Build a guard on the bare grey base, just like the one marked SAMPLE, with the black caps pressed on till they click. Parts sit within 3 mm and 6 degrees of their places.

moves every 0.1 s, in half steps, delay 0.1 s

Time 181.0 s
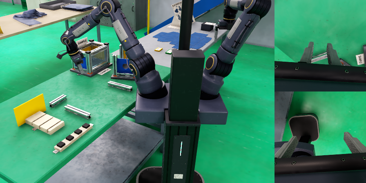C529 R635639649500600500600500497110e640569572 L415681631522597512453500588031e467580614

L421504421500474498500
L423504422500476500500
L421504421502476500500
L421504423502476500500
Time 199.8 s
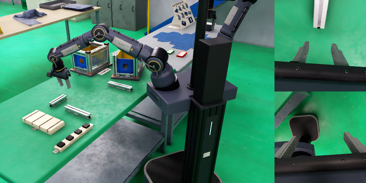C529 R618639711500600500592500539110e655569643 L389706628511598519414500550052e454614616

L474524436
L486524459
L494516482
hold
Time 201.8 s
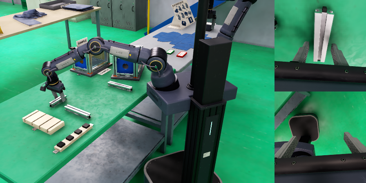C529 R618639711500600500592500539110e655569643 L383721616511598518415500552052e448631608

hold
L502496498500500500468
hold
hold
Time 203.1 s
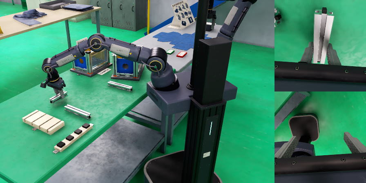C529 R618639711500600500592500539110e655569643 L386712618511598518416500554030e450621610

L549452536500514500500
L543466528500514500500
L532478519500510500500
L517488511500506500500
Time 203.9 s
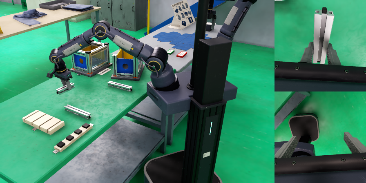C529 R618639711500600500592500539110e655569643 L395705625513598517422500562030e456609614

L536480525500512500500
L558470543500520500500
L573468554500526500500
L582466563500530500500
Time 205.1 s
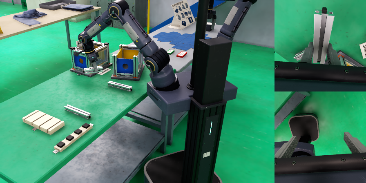C529 R618639711500600500592500539110e655569643 L437688659519598507465500594030e478584621

L586466565500530500500
L584466565500530498500
L586466567500532498500
L584468565500532500500
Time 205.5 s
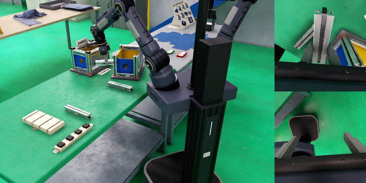C529 R618639711500600500592500539110e655569643 L455682673521598503486500599030e485579623

L586466565500530500500
L586466565500530500500
L584468563500528500500
L582472563500522500500
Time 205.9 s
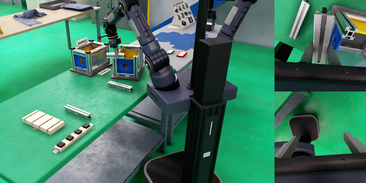C529 R618639711500600500592500539110e655569643 L472675686521598498508500600030e491578627

L573478558502516500500
L552498540
L530514521
R500498496 L511514507500500498500
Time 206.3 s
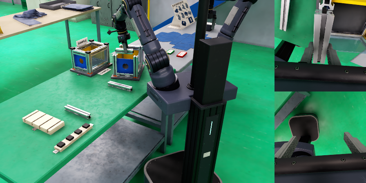C529 R618639711500600500592500539110e655569643 L485673697520598496518500598030e495578633

hold
hold
hold
hold
hold
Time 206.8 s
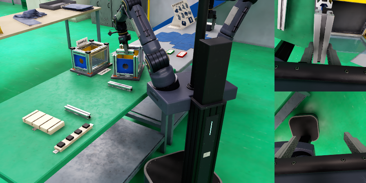C529 R618639711500600500592500539110e655569643 L486674698521598496518500598030e495579635

L500500498
hold
hold
L500498496
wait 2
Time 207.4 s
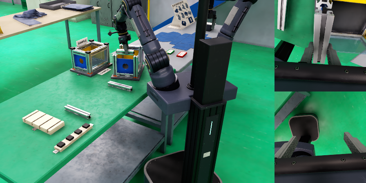C529 R618639711500600500592500539110e655569643 L486675697521598496518500598030e495579635

L498502498501500508500
L496506498503502514500
L498510498503502512500
L500512498
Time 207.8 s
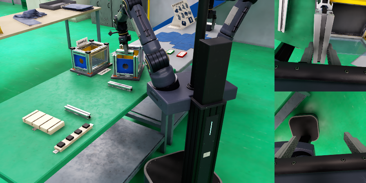C529 R618639711500600500592500539110e655569643 L485676697515599497518500598030e496578635

L502512498
L504508498
L506508497
L504512498
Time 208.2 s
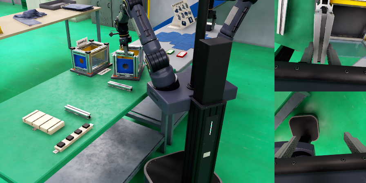C529 R618639711500600500592500539110e655569643 L485678697514599497518500598030e496578635

L500514498499500494500
L498514498497500486500
L498518498
L498520498
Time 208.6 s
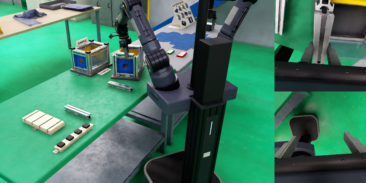C529 R618639711500600500592500539110e655569643 L486681697519598496518500598030e495580637

L500520496
L500516498
L500508498
L500502498
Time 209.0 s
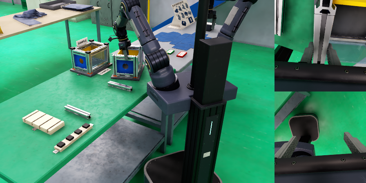C529 R618639711500600500592500539110e655569643 L485685697520598496518500598030e493582639

hold
hold
L500502498500500500514
hold
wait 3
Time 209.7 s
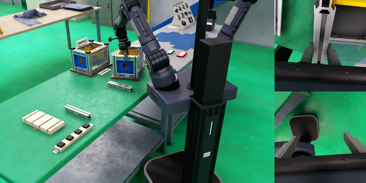C529 R618639711500600500592500539110e655569643 L485685697521598496518500598038e493582639

hold
hold
hold
L502478498
L501458494500500500509
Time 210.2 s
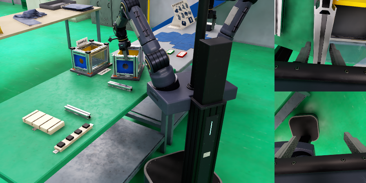C529 R618639711500600500592500539110e655569643 L485685697521598496518500598044e493582639

L498444476
L494450452500504500500
L489468423500510498500
L487488397500516498500
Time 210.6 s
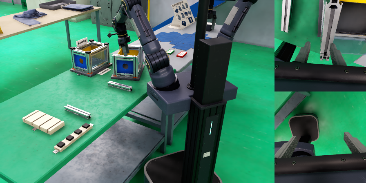C529 R618639711500600500592500539110e655569643 L484675689521598495521500598053e495576629

L484506385500518496500
L486518387498518496500
L488542403498518496500
L491568416498518498500
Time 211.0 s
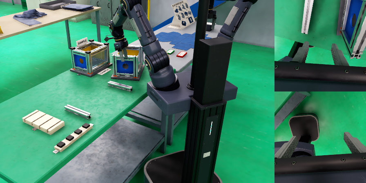C529 R618639711500600500592500539110e655569643 L482677669522597493532500595053e494573618

L492590434498520498500
L494602454498520498500
L498602474500516498500
L498598482500512498500
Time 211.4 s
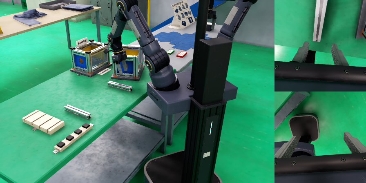C529 R618639711500600500592500539110e655569643 L480699657523597488546500589053e487578623

L499576490
L500552496500502500500
L502528498
L502508498
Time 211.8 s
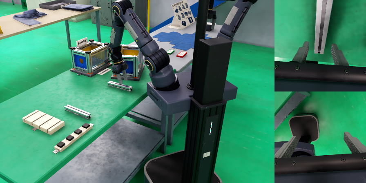C529 R618639711500600500592500539110e655569643 L480711656523596487548500588053e482585631

hold
hold
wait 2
L500512500
L500524500
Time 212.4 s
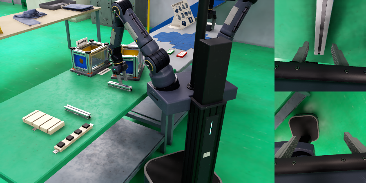C529 R618639711500600500592500539110e655569643 L480711656523597488548500588053e482585631

L500536498
L500538498
L502534498
L500522500
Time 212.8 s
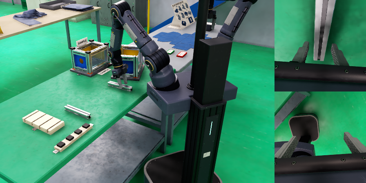C529 R618639711500600500592500539110e655569643 L480719656523597487548500588053e479591636

L500512498
hold
L502500498
L502498498500500502468
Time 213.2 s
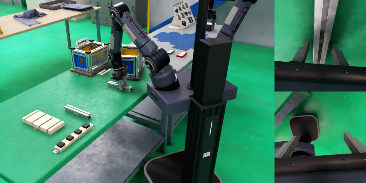C529 R618639711500600500592500539110e655569643 L480721656523597488548500588053e478592637

hold
hold
hold
hold
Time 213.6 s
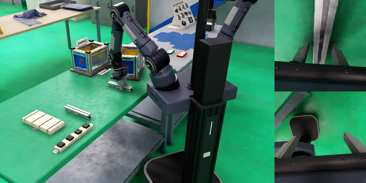C529 R618639711500600500592500539110e655569643 L480721656522597488548500588039e478591637

hold
L502496500
L502480500
L500460500
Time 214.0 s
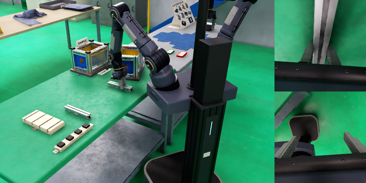C529 R618639711500600500592500539110e655569643 L480721656522597487548500588030e479591636

L500440500500502500500
L502430500500506500500
L502436500500508500500
L502452500500508500500
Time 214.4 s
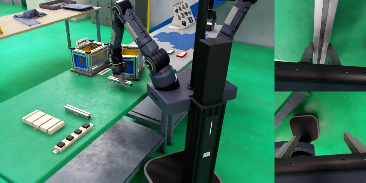C529 R618639711500600500592500539110e655569643 L480711656522597487550500587030e483584631

L500474500500506500500
hold
hold
L502498498
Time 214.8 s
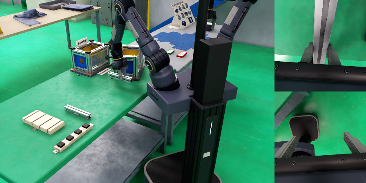C529 R618639711500600500592500539110e655569643 L480704656521597486553500585030e485581627

L502494498500502500500
L502478500500508500500
L502460504500516500500
L505436508500526500500
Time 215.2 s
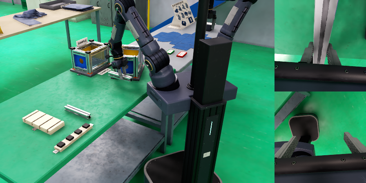C529 R618639711500600500592500539110e655569643 L480702656521597485556500583030e486580627

L505418512500534500500
L508410517500538500500
L510410525500538500500
L515412537500540500500
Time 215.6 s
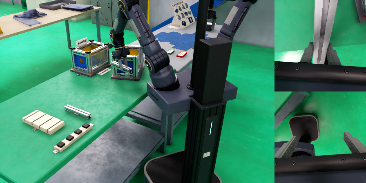C529 R618639711500600500592500539110e655569643 L482683661516597480577500564030e493574618

L520418544500540500500
L525432556500540500500
L530444568500540500500
L535466577500540500500
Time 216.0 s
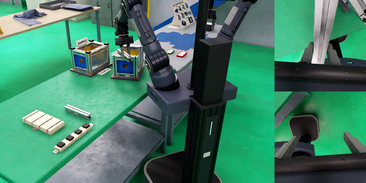C529 R618639711500600500592500539110e655569643 L486669672510597476592500539030e496573620

L538482585500542500500
L538498587500542500500
L536506585502540500500
L538508587502540500500
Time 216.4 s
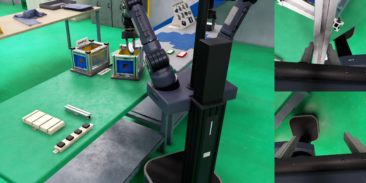C529 R618639711500600500592500539110e655569643 L493667688504596474599500514030e497576630

L536510585502538500500
L538512587502536500500
L535518583502530500500
L527526562500518500500
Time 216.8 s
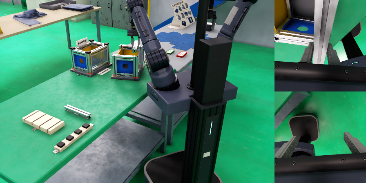C529 R618639711500600500592500539110e655569643 L500669706497597474599500487030e500583646

L513530531
L503520510502502500500
hold
hold
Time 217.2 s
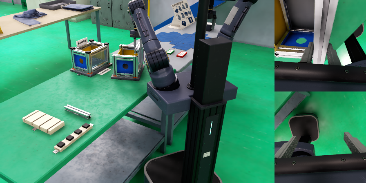C529 R618639711500600500592500539110e655569643 L503674713495597475598500482030e502589655

L500498498
hold
L502502500506500499500
L502506500510498499500
L500510498
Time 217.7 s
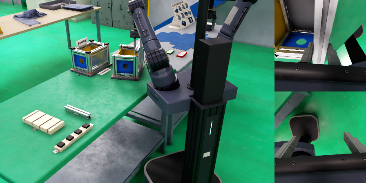C529 R618639711500600500592500539110e655569643 L503675713496597478598500482030e502588654

L500514498
L500512496
L499506494
L497506494502500500500
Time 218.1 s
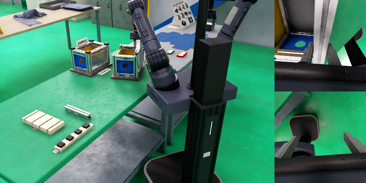C529 R618639711500600500592500539110e655569643 L503678713496598479598500483030e501589654

L500510496
L500514498496500500500
L500514500492500501500
L500518500492500501500
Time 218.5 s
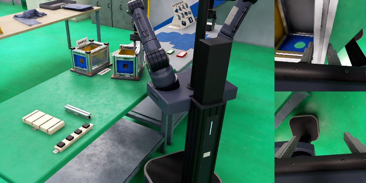C529 R618639711500600500592500539110e655569643 L503680713496597477598500483030e501589655

L500520500
L500518498
L500514498
L500508498
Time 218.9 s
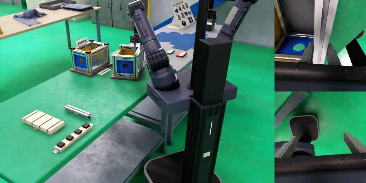C529 R618639711500600500592500539110e655569643 L503685713496597474598500483030e502593658

hold
hold
L500502498500500500515
hold
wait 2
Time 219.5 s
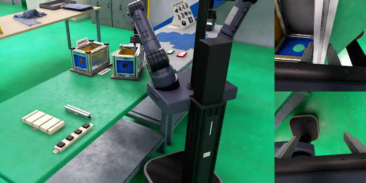C529 R618639711500600500592500539110e655569643 L503685713496597475598500483033e502593658

hold
hold
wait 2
L500478496
L499454494500500500507
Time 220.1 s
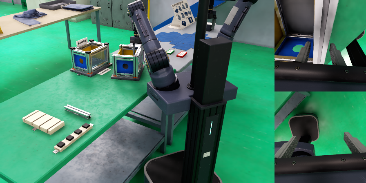C529 R618639711500600500592500539110e655569643 L503685713496597475598500483045e502593658

L493432485
L483430469500498500500
L465448439500492500500
L450478414500486500500
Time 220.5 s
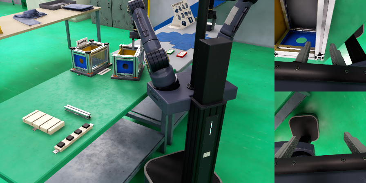C529 R618639711500600500592500539110e655569643 L502674710496597475599500483045e501587652

L441502397500480500500
L441516397500476500500
L441524399500472500500
L443528401500472500500
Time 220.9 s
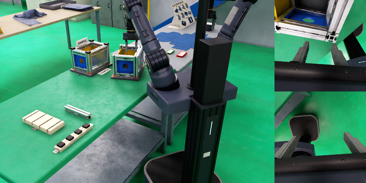C529 R618639711500600500592500539110e655569643 L491673692499597475600500496052e496579637

L443530399500472500500
L443528401498474500500
L443528401498474500500
L443528403500472500500
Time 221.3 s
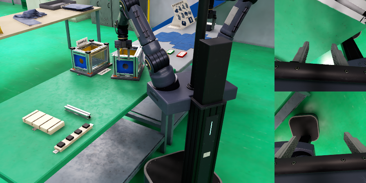C529 R618639711500600500592500539110e655569643 L479679671504597475599500516052e492576625

L443528401500472500500
L443528401500472500500
L445528402500474500500
L443528401500474500500
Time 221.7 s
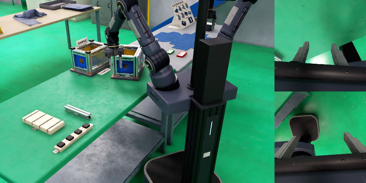C529 R618639711500600500592500539110e655569643 L467685651509597476594500535052e489575616

L445528402500474500500
L443528403500474502500
L443528403498474502500
L443528403498474500500
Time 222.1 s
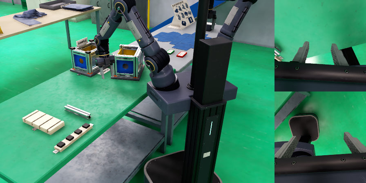C529 R618639711500600500592500539110e655569643 L454692629514597479584500554052e485576609

L443530401500472500500
L445528402500472502500
L445528400500472502500
L443528401500474500500
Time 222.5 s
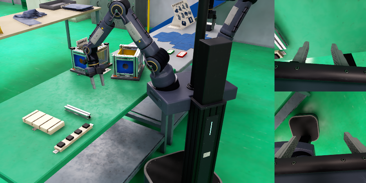C529 R618639711500600500592500539110e655569643 L444698611518597481574500568052e480580608

L443530401500474500500
L446530404500476500500
L448530408500480502500
L451530416498486502500
